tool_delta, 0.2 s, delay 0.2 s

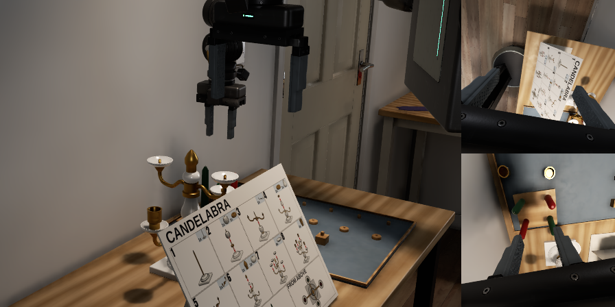R -12 452 1570, 0 100 0, 91 0 -42, 46. L 38 199 872, 0 100 0, -83 0 55, 110. Camera 1507, 1 31 95, 100 -3 0

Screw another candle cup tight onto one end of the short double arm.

R619528550500501490500 L500500501
